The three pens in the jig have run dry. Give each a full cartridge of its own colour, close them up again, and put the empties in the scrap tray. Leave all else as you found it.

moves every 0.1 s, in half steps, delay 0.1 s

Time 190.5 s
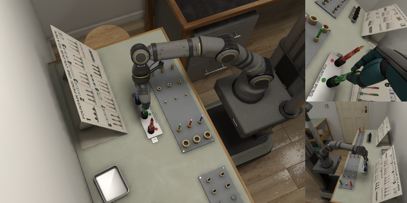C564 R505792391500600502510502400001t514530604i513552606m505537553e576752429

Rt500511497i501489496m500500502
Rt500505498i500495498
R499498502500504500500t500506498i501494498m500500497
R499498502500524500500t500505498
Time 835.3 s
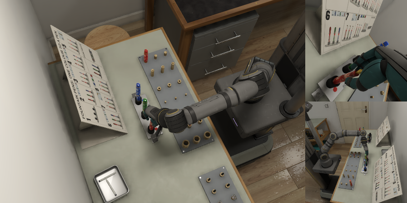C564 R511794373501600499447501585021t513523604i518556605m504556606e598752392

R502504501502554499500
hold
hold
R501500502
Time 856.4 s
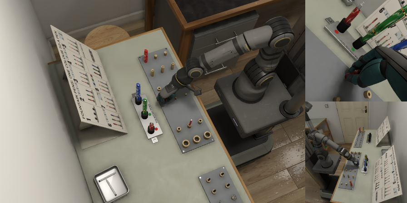C564 R527814406500600503407501462004t513530604i518545605m503547605e617731433

R499500502
hold
Rt500509497i500497499m500495498
Rt500502500i500499500m500499500
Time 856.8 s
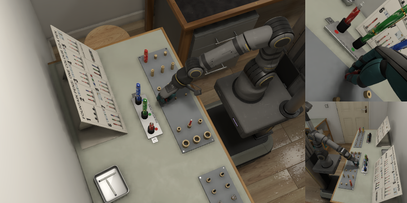C564 R527814406500600503407501462004t513530604i518545605m503547605e617731433

Rt500499500i500501500m500501500
Rt500498500i500501500m500502500
Rt500498500i500502500
Rt500498500i500503500m500503500
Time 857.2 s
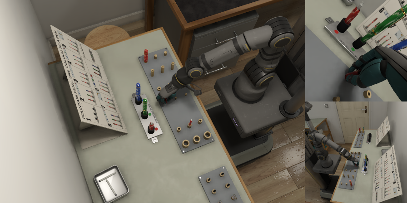C564 R527814406500600503407501462007t513528605i518547605m503549605e617731433

Rt500494500i500510500m500508500
Rt500491500i500512500m500510500
Rt500494500
hold
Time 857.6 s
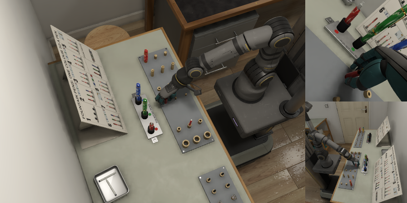C564 R527814406500600503407501462023t512521605i518557605m503557605e617731433

Rt500499500
Rm501501500
R498496499
R498484499
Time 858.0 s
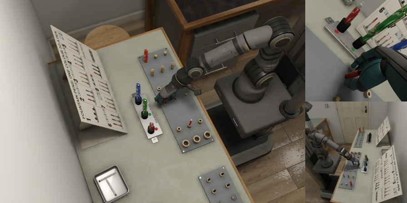C564 R527814406500600503407501462028t512519605i518560605m503560605e617731433

R498466499
R499444502498500499500
R501428502
R501422498
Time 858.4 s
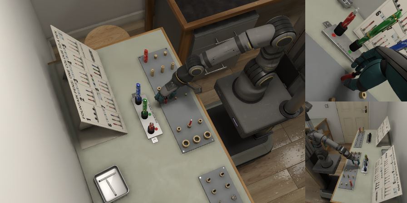C564 R527809406500600502407501462028t512519605i518560605m504560605e619731434

R500426487499500498500
R495438467
R491448447
R489456434
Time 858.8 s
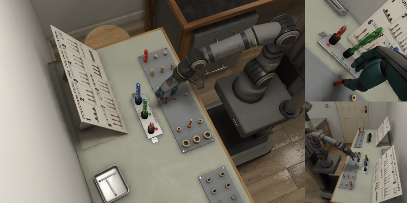C564 R527798403501600501407501462028t512519605i518560605m504560605e622731435

R487460425
R488464423
R486470423
R479476425
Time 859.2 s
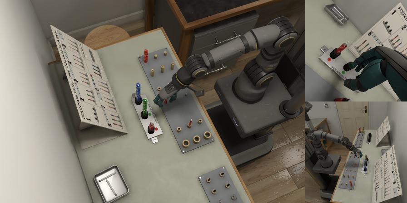C564 R525791392501600502407502462028t512519605i518560605m504560605e620731433

R469482430
R455490436
R446498446
R445504454
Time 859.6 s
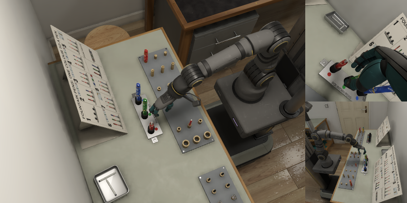C564 R520789381501600502407502462028t512519605i518560605m504560605e613732428

R453508463
R464506474
R476506484
R486502491
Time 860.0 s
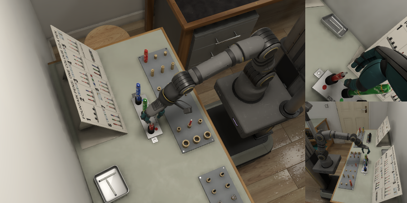C564 R513790375501600502407502462028t512519605i518560605m504560605e605734423

hold
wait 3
Rt500498500i499502500m500498499
Rt500491501i498511501m500489492
Rt500481501i497521501m500480479
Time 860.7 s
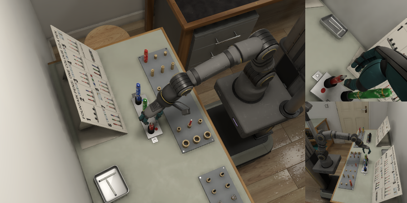C564 R512790374501600501407501462028t512519605i518560605m504560605e603735423

Rt500475499i496524498m501482468
Rt501479498i497518497m500489468
Ri498510497
Ri499504499m501498493
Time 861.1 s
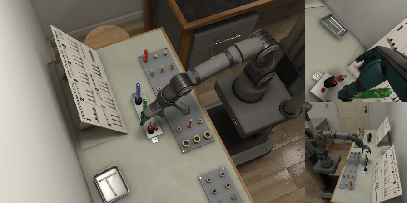C564 R512790374501600501407501462054t512495605i514585605m504538572e603735423

Rm501499496
Rm500500498
Rt499503501i499499500
R499504502t499511501i499493501
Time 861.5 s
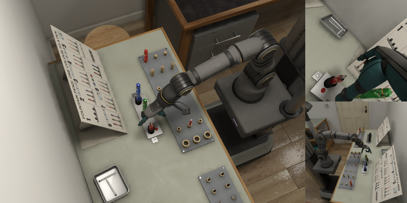C564 R512790374501600501407501462060t513490603i513589604m505537563e603735423

R499508502t500515501i500489501
R499516502t500512500i500486501
R498522501t500510499i500487500
R496528501t500512500i500488500
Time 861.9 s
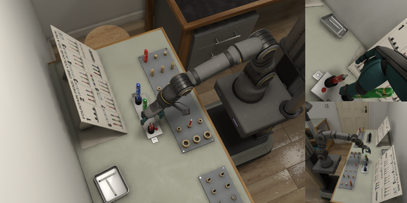C564 R512791374501600501407501462038t513505605i513575605m505537563e603735423

R496530501t500514500i500488500
R498528501t500512500i500488500
R500522500t500499500i500498500
R500516500t500504499i500494499m500500498
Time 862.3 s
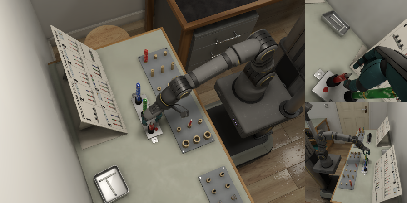C564 R511796374501600501407501462017t513519604i513560605m505537563e602735422

R498512499t500501500i500497500m500500499
R498508501t500504500
Rt500501500i500499500m500500501
R499502502t501507499i501493499m500500499
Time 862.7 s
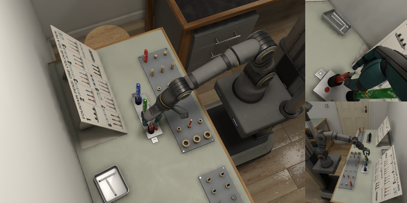C564 R511798374501600501407501462015t513520604i513558605m505537562e602736422

Rt500499500i500499500m500500501
Rt500504499i500496499m501500500
Rt499499500i499503500m500500501
Ri500501500
R500500500t500502501i500498501
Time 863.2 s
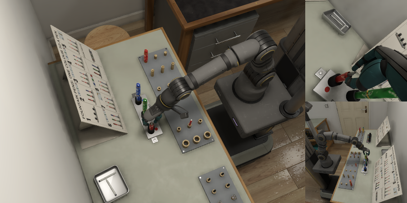C564 R511798374501600501407501462010t513523604i513555605m505536562e602736422

Rt500503501
Rt500504500i500496500
Rt500505500i500494500
Rt500505500i500494500
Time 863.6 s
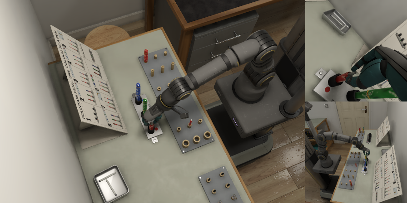C564 R511798374501600501407501462006t513526604i513552605m505536562e602736422

R499500502t500504500i501494500
Rt500505500i501494500
Rt500502499i501497499
Rt500504498i501495497m500500498
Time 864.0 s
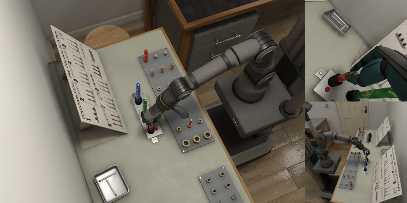C564 R511798374501600501407501462000t513530605i514547606m505537562e602735422

Rm500500497
Rt500506499i500494499
Rm500500497
R500500500i501494499
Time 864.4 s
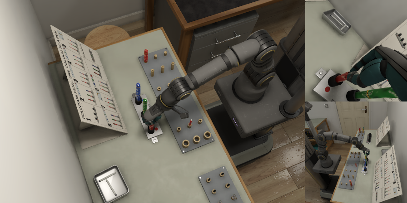C564 R511798374501600501407501462000t513530604i513546606m505537559e602735422

R500498500i501494498m500500498
R500494500
R500488500
R500480500
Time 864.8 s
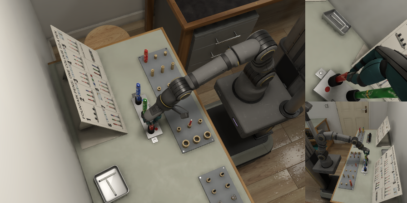C564 R512798374501600501407501462000t513530605i514545606m505537557e602735422

R498472501
R498464501
R498456501
R500452500
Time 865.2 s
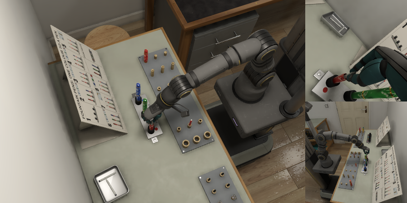C564 R511793374501600501407501462000t513530605i514545606m505537557e603735422

R502450501
R502452501
R502454501
R502462501
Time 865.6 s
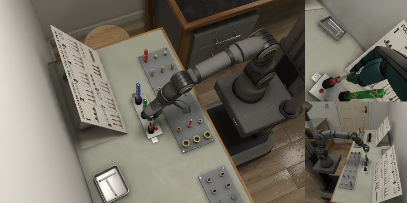C564 R512786374501600501407501462000t513530605i514545606m505537557e604735423

R500474500
hold
hold
hold
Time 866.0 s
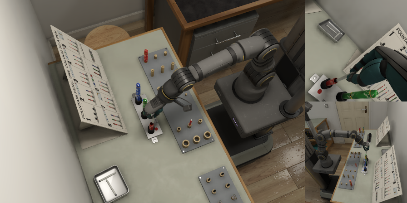C564 R512782374501600501407501462000t513530605i514545606m505537557e604735423

R495494490
R489488476
R479480454499500502500t502506498m500500499
R469476436498500506500
R462478428494500513500
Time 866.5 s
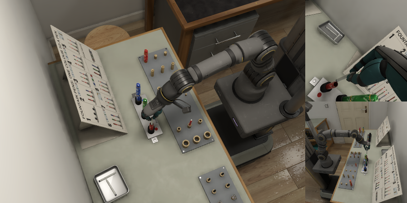C564 R511780371501600501407501462000t513530605i514545606m505537557e602736421

R459484423492498519500
R459488423489500524500
R459494421487500528500
R461502421487500529500
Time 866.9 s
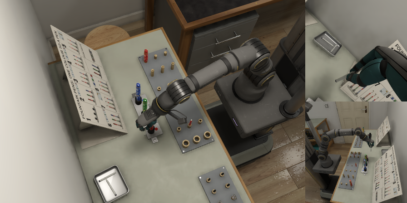C564 R504777359493600498408493462000t514530605i514546606m505537556e596740415

R465510422486500531500
R466518425486500531500
R468528427486500533500
R470536428486500533500
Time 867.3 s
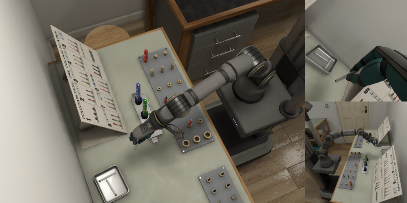C564 R498778346477597491410476463000t514530605i514546606m505537556e594743409

R472542427486498533500t499506498
R473544425486498533500
R473546425486498533500
R473546425486500533500
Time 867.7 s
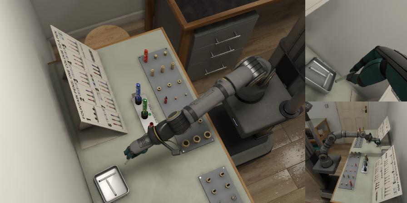C564 R493784335461591485416458466000t513531604i514546606m505537556e594747401

R472546429486500533500
R469550436488500532500
R466554448489498528500
R464560460490498526500
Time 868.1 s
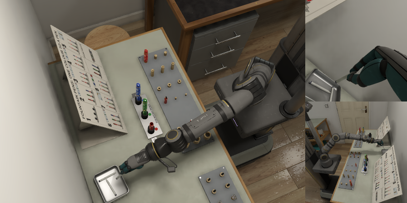C564 R487792323446581479424442470000t512531604i514546606m505537556e596759387

R463566470491498522500
R470564476493498517500
R478558483
R486546491
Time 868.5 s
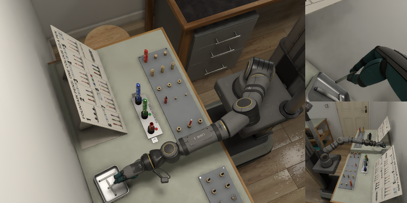C564 R482802317437573475432432472000t512531604i514546606m505537556e596777376

R492534500
hold
hold
Rt502505499
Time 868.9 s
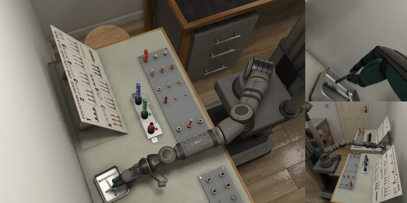C564 R480808316436572473434430472000t512531604i514546606m505537556e595785375

hold
hold
R499500502
hold
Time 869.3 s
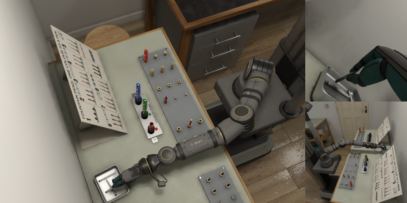C564 R480809316435572473434430472000t513530605i514546606m505537556e595785375

R496502501
R493504502
R493506502
hold
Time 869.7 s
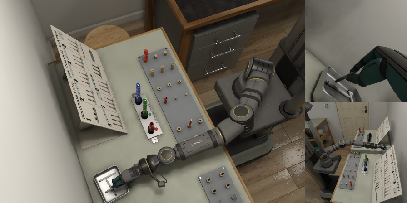C564 R479809316435572474434430473000t513530605i514546606m505537556e594786375

hold
hold
Rt500504499i501496499
R499498502t500501500i500499500
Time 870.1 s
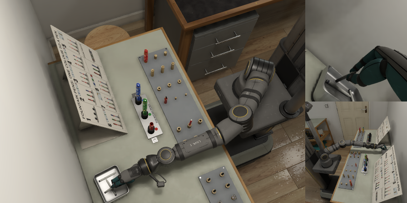C564 R479810316435572474434430473000t513530605i514546606m505537556e594786375

Rt500499500i500501500
Rt500499500
Rt500498500i500502500
Rt500497500i499503500
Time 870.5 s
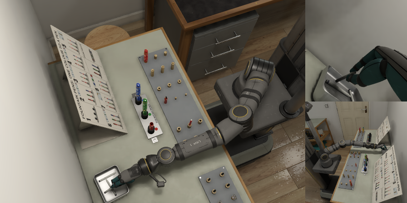C564 R479810316435572474434430472000t513529605i514547606m505537556e594786375

Rt500495500i499507500m500500501
Rt500490499i499511499m500500502
Ri500511499m500501503
Rt500494500m500501503
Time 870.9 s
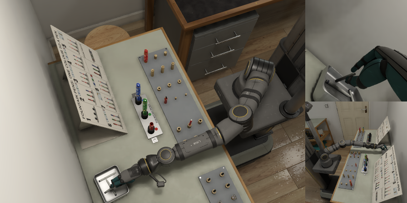C564 R479809316435572474434430472008t513524605i513553606m505537557e594786375

Rm500500502
Rm500500502
hold
R501500502m500500502
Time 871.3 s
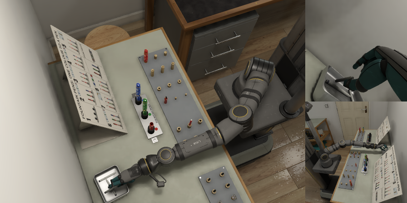C564 R479809316435572474434430472019t513518605i513561605m505537561e594786375

R505500506
R510498507
R514494510
R517488512
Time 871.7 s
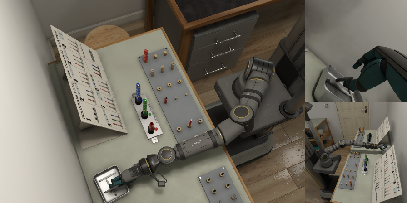C564 R480810316435572473434430472019t513518605i513561605m505537562e595786374

R522482511
R529474515
R535462521
R539448531503502490500
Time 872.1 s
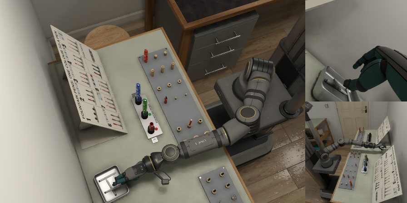C564 R484807318435572473434430472019t513518605i513561605m505537562e600784373

R538438534507502483500
R530450526507500483500
hold
R509486505
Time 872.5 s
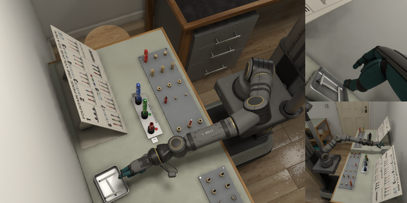C564 R489799323440576476429435471019t513518605i513561605m505537562e604770376

hold
hold
hold
hold
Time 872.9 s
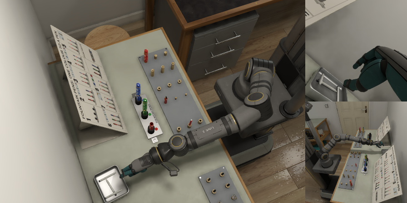C564 R490798323441577476429436470019t513518605i513561605m505537562e604766378

hold
hold
hold
hold
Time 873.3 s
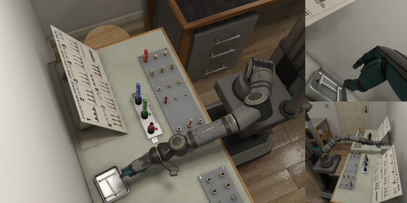C564 R490798323441577476429437470019t513518605i513561605m505537562e604766378

hold
hold
hold
hold
hold
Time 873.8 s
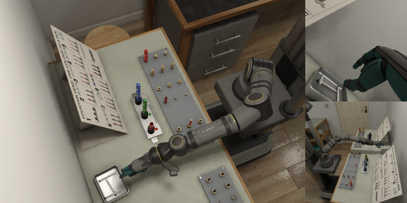C564 R490798323441577476429436470019t513518605i513561605m505537562e604766378

hold
R509492513502500494500t500503500i500497500
R520482525504502489500t500505499
R532470545508502480500t500503500i500499500
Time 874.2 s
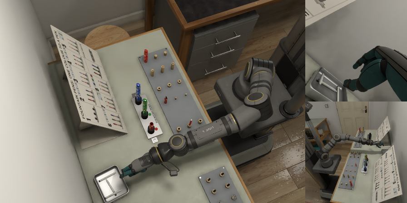C564 R490798323442578476428437470018t513518605i513560605m505537562e604765379

R543462559511500472500t500503500i500499500
R553454566514498469500t500504499i500496499m500500498
R562448565514498467500t500499500i500499500m500499500
R566448564514498467500m500500501
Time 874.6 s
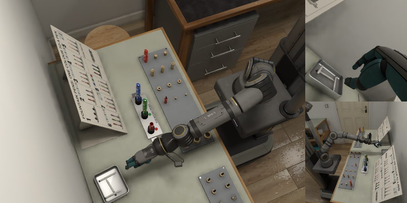C564 R496794332452585481421448469012t513523604i513558605m505537562e603750391

R566454564514498467500
R571464563514498467500
R574476560514498467500
R579484558514498467500
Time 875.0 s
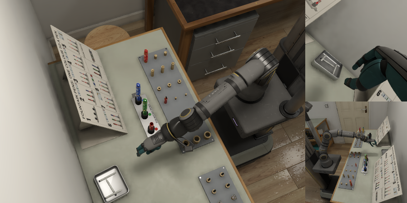C564 R506787342467593487413464465014t513521604i513558605m505537562e603739408

R579490558514498467500
R578494559514500467500
R577496561512500468500
R578502568510500474500
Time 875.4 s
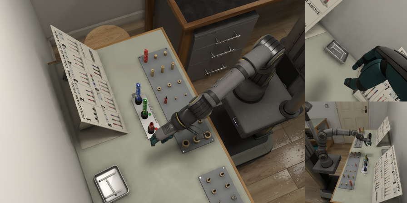C564 R519784351483598494409482462014t513521604i513558605m505537562e608735418

R578508572508500480500
R576514573507500485500
R573518570505502489500
R571520570503502490500
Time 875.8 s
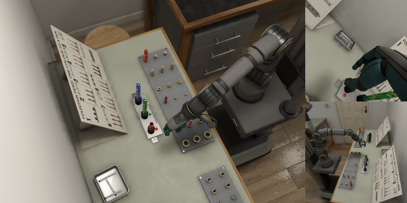C564 R532785361494600499408494461014t513521604i513558605m505537562e616732427

R571522568502502492500
R570528565502500492500
R563538559502500492500
R549544546
